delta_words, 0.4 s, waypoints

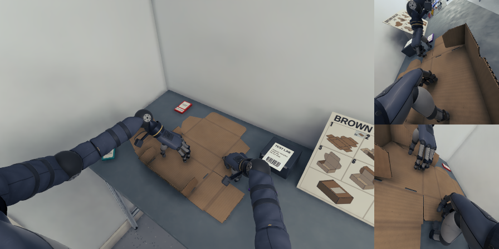R 106 808 542, -5 99 13, -38 -14 91, 13, tips 16 27 105, 18 67 107, 6 44 74, -9 40 66, -21 39 59. L -120 789 621, 2 100 1, -96 1 30, 83, tips 15 3 124, 21 -93 126, 4 -96 125, -13 -97 121, -27 -96 107. Base. Camera 1655, -6 69 72, 100 9 0

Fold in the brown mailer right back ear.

R left 7 down 10 away 9 tipaway 0 open 1t503499502i500501500m500500500r500500500l500500499 L left 4 down 21 tipnear 1 tipleft 1 close 1t500498500i500499500m500500501r500500500l500499500 B500500500
